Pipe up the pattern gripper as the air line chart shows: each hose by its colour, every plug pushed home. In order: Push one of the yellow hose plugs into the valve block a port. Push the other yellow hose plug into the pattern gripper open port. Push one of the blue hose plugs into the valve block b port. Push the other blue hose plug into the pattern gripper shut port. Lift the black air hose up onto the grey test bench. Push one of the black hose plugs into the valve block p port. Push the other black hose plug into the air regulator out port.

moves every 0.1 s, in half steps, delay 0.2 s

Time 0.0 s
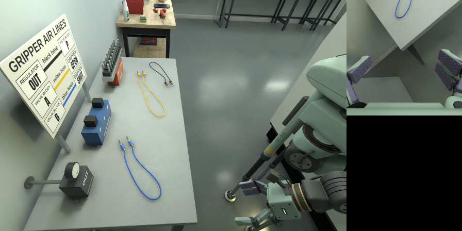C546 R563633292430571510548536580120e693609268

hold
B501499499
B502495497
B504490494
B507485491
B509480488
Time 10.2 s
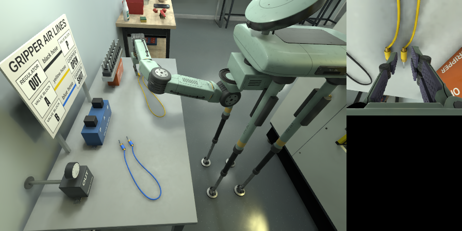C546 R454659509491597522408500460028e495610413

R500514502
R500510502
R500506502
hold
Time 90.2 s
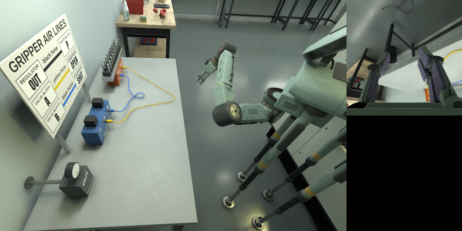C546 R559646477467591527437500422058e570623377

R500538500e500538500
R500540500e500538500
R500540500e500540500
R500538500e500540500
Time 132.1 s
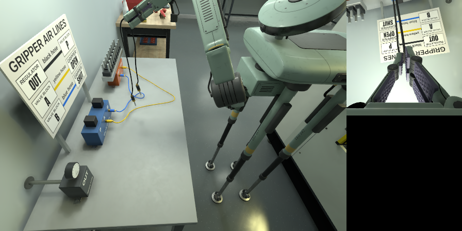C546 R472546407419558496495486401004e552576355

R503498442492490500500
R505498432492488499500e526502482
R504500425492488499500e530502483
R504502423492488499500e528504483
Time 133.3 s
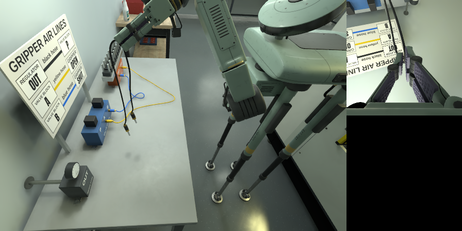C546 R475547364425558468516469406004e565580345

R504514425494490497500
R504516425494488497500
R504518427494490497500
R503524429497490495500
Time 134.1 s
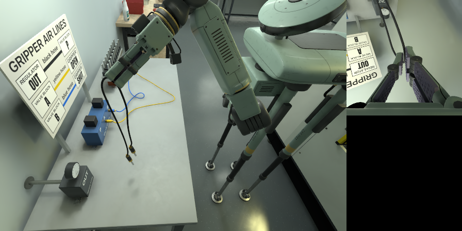C546 R476555332435560453528462412004e569588339

R514568478501496492500e523536476
R528568493504498491500e524536478
R540562503504498489500e530532481
R551554510504498489500e541522485
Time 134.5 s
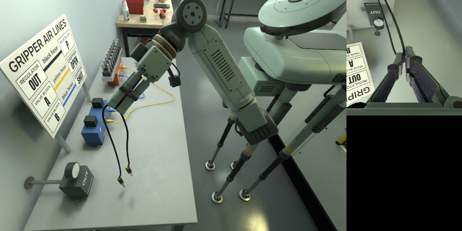C546 R478567323439562451529460413004e575594334

R554548514504498489500e549510491
R556548519506500489500e562498495
R555548523506500489500e561494499
R550548528506500489500e560490503
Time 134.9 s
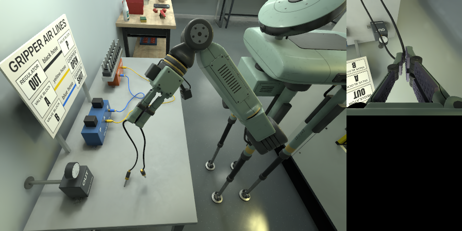C546 R488580325445568451528460413004e584599331

R543552532508500489500e550496503
R534556537510502488500e531506500
R523560541510506488500e524504501
R514558543510508488500e524494504
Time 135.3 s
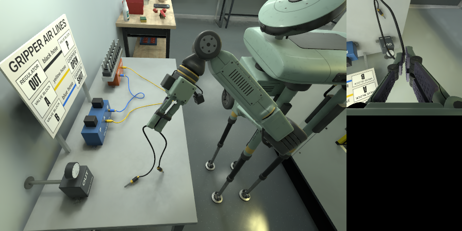C546 R499591331450574454525462411004e597598331

R510558547510508488500e510500502
R503560549510508488500e493512495
R497560548512506488500e483514493
R495558548512506490500
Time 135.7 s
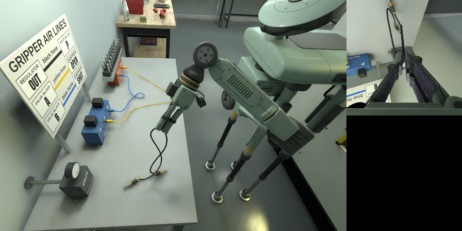C546 R503604341455581462517466407004e602599331

R492558551512508490500
R492556551510508490500
R490554551510508490500
R492554551510506490500e474510495
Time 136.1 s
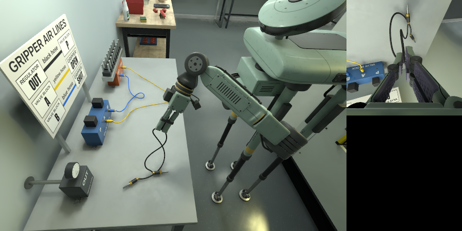C546 R502617351460587471510473404004e598603329

R494552554512506490500e474508497
R496552556510508490500
R496552556510508490500
R497550557510506490500
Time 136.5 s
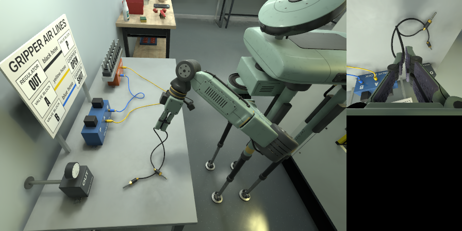C546 R500628363465592480504480402004e591605328

R499550557508506489500
R501548557508508489500e465508502
R501546557508508489500e465506504
R503548558506508489500e460506505
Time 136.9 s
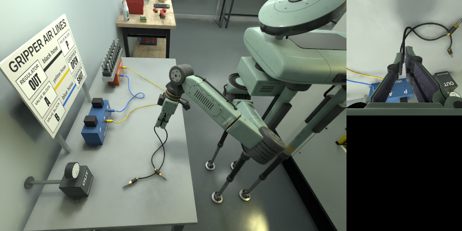C546 R500640375472595487497486401004e583608328

R503548558506508489500
R501550559506508489500
R502548553504508491500
R501544547503510493500
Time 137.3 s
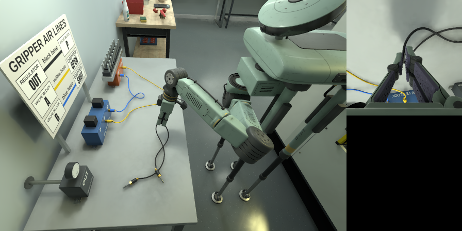C546 R500651388480598494490492401004e574610329

R498540540503510494500
R496532530503508496500
R498524522501506496500e483502503
R500512512500504498500
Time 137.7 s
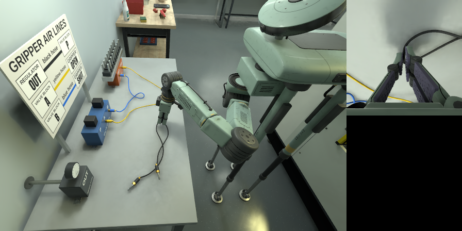C546 R500660398486599497483495402004e565613331

hold
hold
R500502500
hold
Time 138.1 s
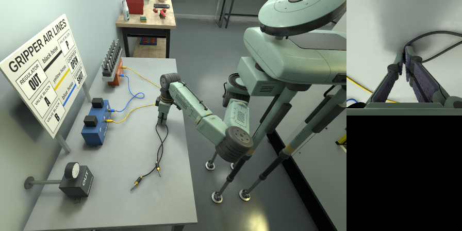C546 R500663401487599498480495402004e562613331

hold
hold
hold
hold
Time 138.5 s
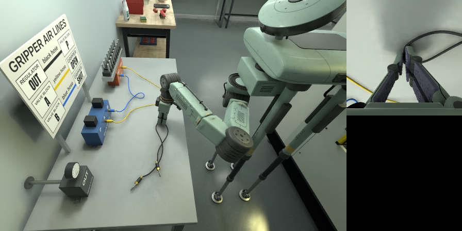C546 R500663401487599498480495402004e562613331

hold
hold
hold
hold
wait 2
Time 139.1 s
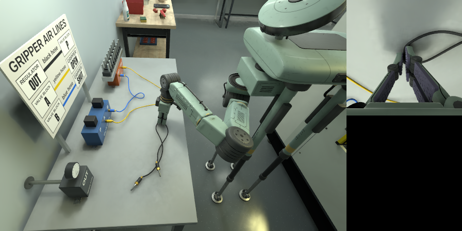C546 R500663401487599498480495402004e562613331

hold
hold
hold
hold
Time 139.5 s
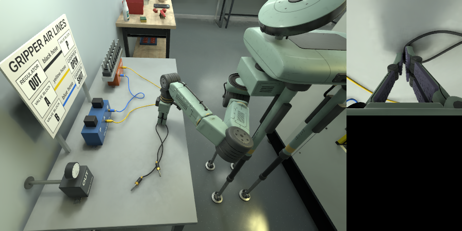C546 R500663401487599498480495402004e562613331

hold
hold
hold
hold
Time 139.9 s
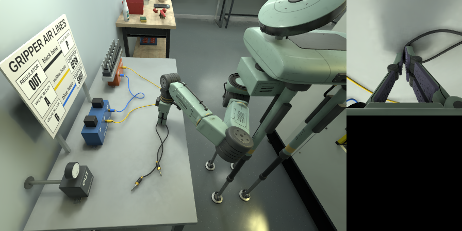C546 R500663401487599498480495402004e562613331

R500502500500500500514
hold
hold
hold
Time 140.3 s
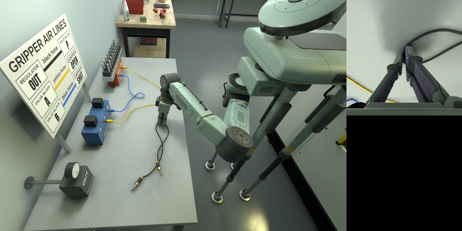C546 R500663401487599498480495402006e562613331

hold
hold
R500494500
R500478500
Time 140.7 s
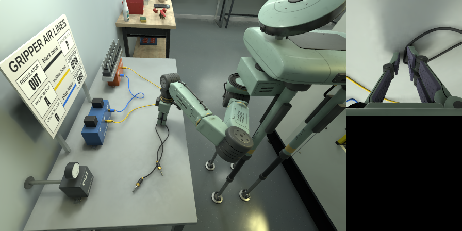C546 R500663401487599498480495402017e562613331

R498464498500500500540
R499460494
R497458483501494504500
R495452464499480514500
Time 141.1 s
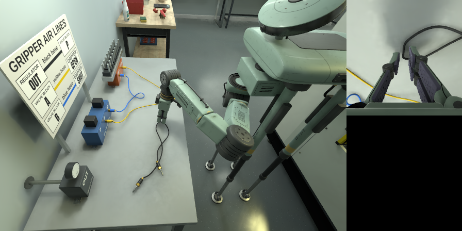C546 R500658401487599498480495402020e562611332

R494448444496468522500e561476487
R494452426496460530500e580482487
R492460415498456534500e588498484
R489466406498454532500e584504487
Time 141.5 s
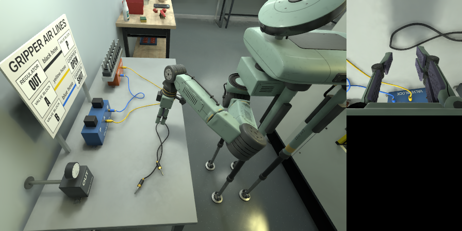C546 R499648392476597493498493400052e570608330

R490472402499454526500e571506493
R491478399505452519500e560508495
R493484399508452510500e541506498
R493490399510452500500e520496502
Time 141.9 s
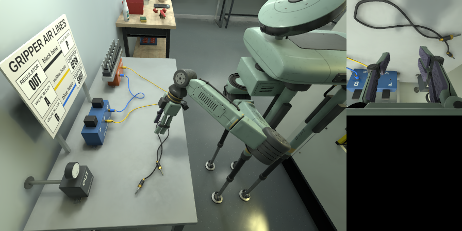C546 R497640371459590481534496406058e588608328

R494496403514450490500e502488502
R493502405517450485500e487484504
R494508413516452483500
R497514432512458482500
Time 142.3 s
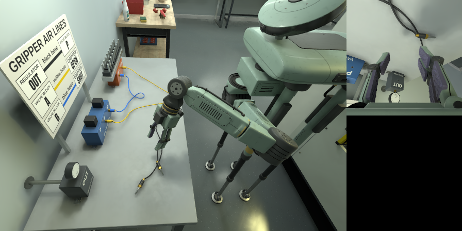C546 R495639349470592477566503425058e593608328

R497516451509466485500
R496518469504476491500
R497516485501488496500
hold
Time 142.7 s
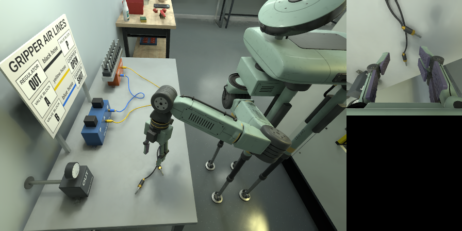C546 R494642335487597480585500447058e588606328

R500502498
hold
hold
R481512482500492502500
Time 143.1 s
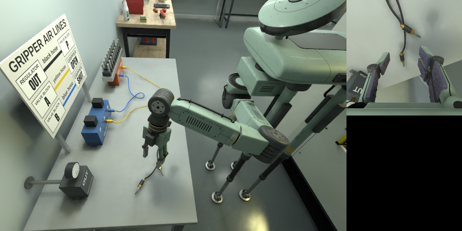C546 R494643334489597479586499450058e586606328

R464526463499484504500e478506500
R458540455500482502500e467510500
R465540461500484498500e465510502
R480526478e475508501
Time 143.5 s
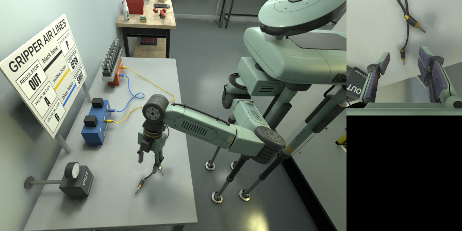C546 R489647329489597478590500457058e584607328

Re494502501
hold
R500498500
R498502498500500500486
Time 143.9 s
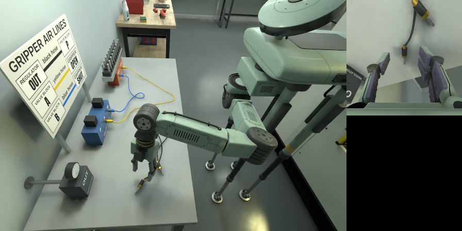C546 R486652325491597478592500461058e579609328

R499518496
R498534491
R496540489
R496540489
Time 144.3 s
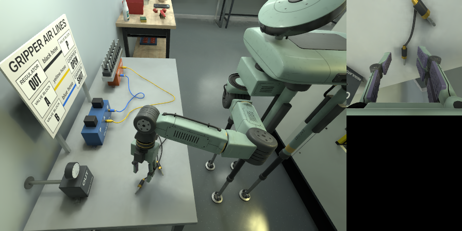C546 R485654324491597478592500461048e579610328

R497534493
R497524495
R499514496
R500508498500502500500
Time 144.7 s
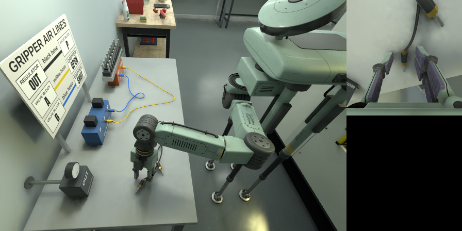C546 R484662322491597478592500461044e579615327

hold
hold
R498500500500500500460
R498500500500500500460
R500500500500500500460
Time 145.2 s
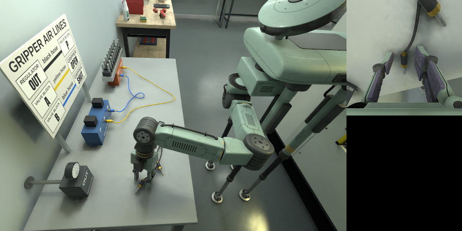C546 R484664322491597478592499461044e579616327

R500502500500500500461
hold
hold
R500500500
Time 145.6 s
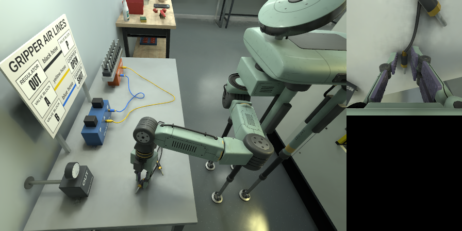C546 R484664322491597478592499461023e579616327

hold
hold
hold
hold
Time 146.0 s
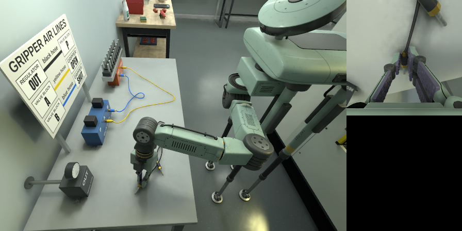C546 R484664322491597478592499461014e579616327

hold
hold
hold
hold
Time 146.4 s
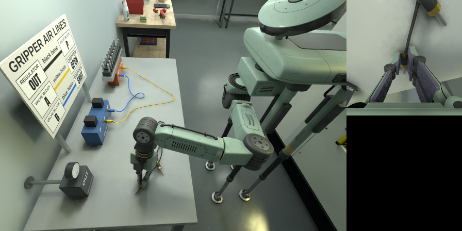C546 R484664322491597478592499461013e579616327

R500484502
R497464506500502502500e499478504
R492446519497508506500e499470506
R486436532494518509500e505472505
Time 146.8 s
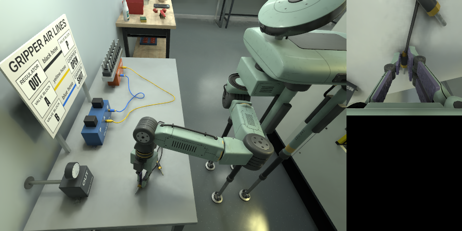C546 R484662322491597478592499461013e579616327

R479442549489530516500e514482503
R472450562485540524500e525492499
R466464571483546525500e517504497
R462474580482550521500e502506498
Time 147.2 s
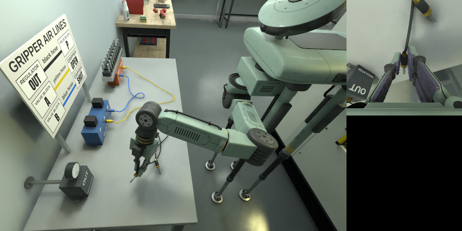C546 R481650329481595475586504448014e580610328

R459488586484550509500e481500503
R456496591488550500500e458492508
R457504588492548486500
R456512583495548475500
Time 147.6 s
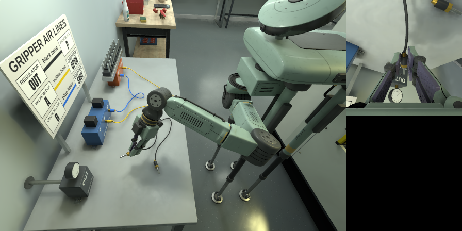C546 R473644346459587475561506421014e580610328

R453518577498546469500
R450524570498542467500
R449528553499536473500e409498540
R452528540500530480500e426502537
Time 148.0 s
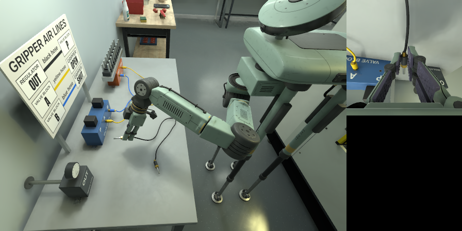C546 R463646364466593485528495404013e563608333

R462522519500516490500
R472516507500504498500
R486508501
hold
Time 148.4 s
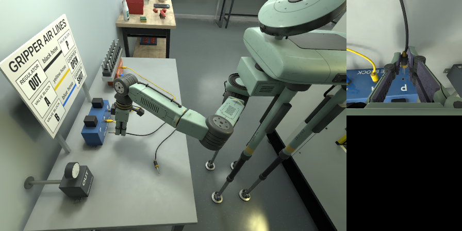C546 R453652373479597490506492401013e546609340

hold
hold
hold
hold
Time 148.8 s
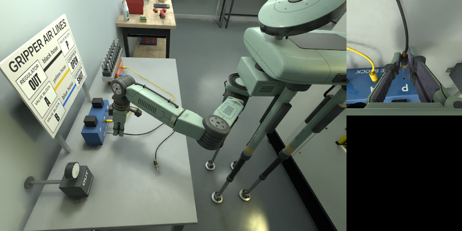C546 R451653373479597490506492401013e545610341

hold
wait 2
R492500500500498500500
R482500499
R478500500500498500500
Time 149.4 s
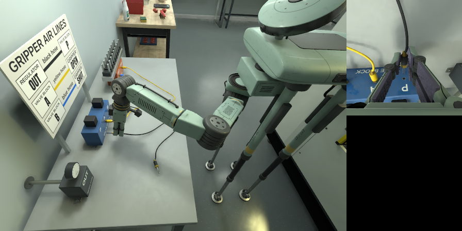C546 R451653373479597490507492401013e545610341

R482500499
R484500499
R482500499
R478500500
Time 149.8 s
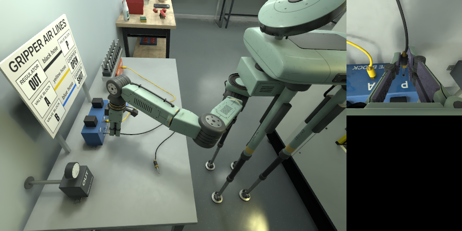C546 R447653373479597490508492401013e542610343

R476500499
R474500499
R470502498e483494515
R470502498
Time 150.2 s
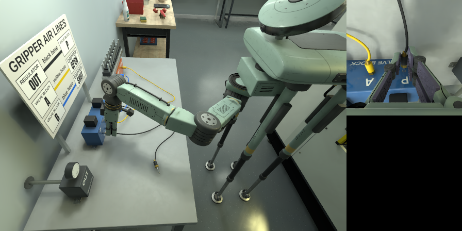C546 R443653373479597490508492401013e538610345

R466502498
hold
R484502499
hold
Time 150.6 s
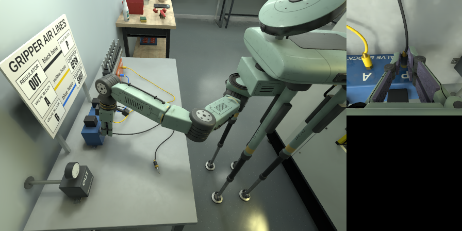C546 R439653372481598490508492401013e534610348

hold
hold
R490502500
R496502499
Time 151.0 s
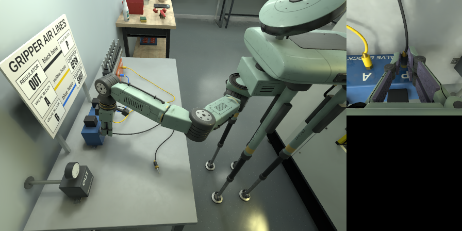C546 R439653372481598490508492401013e534610349

R500502500
R504502501
hold
hold
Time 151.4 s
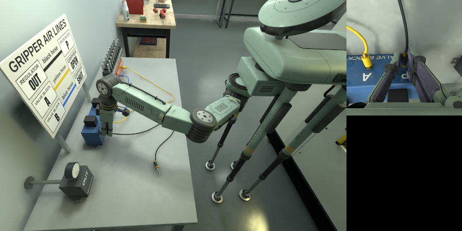C546 R439653372479597490508492401013e535610348

R504500501500500498514
hold
hold
R500500500
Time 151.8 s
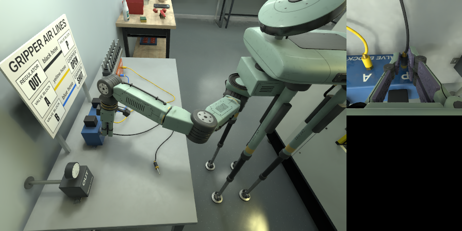C546 R439653372479597490508492401018e535610347

R500498500500500500530
R508484500
R520468500
R536454495502492502500
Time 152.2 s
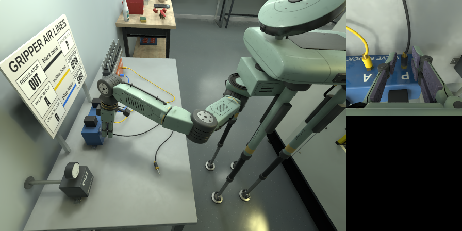C546 R440653372479597490508492401034e536610347

R549450489503482507500e545470476
R557456480504468513500e563472467
R559466477506454522500e575482461
R556478474509448526500e581490460
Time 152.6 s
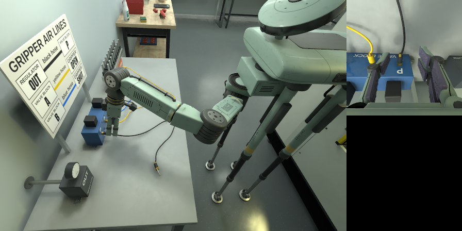C546 R448643371476597489518493402058e542606344

R554486472511448529500
R552492471513450527500
R550496471516450525500
R550500471516448521500
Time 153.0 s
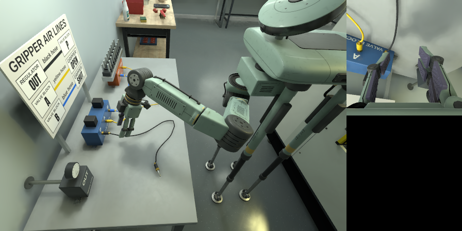C546 R461639365462591483553507416058e560603335

R550504471519448518500e562508483
R553508469521446510500e555502488
R551510469522448502500e540500493
R550514471522446494500e525496497
